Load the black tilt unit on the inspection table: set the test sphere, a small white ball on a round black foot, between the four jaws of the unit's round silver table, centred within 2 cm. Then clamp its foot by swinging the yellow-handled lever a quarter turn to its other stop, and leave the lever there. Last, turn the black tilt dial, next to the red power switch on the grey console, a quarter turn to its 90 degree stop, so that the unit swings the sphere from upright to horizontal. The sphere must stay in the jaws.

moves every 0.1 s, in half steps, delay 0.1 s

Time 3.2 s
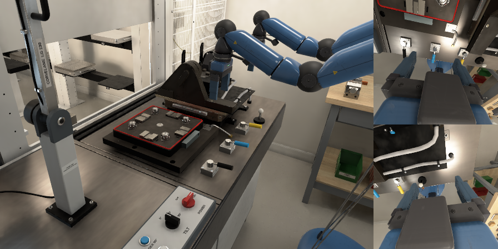C529 R587609587500600500549500587094e653574550 L533606493500600500549500587094e600573456

hold
R501498498500500502500 L494498493
R502498493503498505500 L486498483500500502496
R505498488504498509500 L479496474
R507496486505498511495 L476494467500500502495
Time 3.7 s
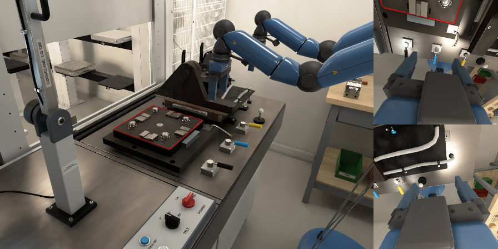C529 R587608586497600501548500588094e654576549 L531606491499600500549500587090e599573455

R508496484505498511500 L469492458503500503500
R508496482505498513500 L466492453503500503496
R509496479506496517500 L461492450501500504500
R511494477508496517496 L459494448501500504495
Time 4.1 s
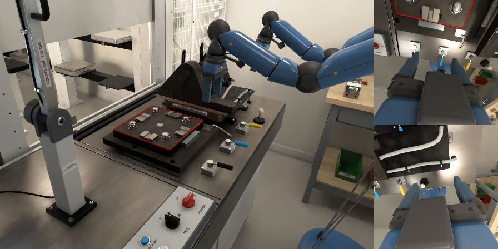C529 R589607582487599505547502588089e659583545 L524605481497600501549500587081e596572450

R513494476508496517500 L461494441501500504500
R513496476509496519497 L461492431501500504496
R512496474509496520500 L460492425499500506500
R512492472509496520500 L459494421499500506496
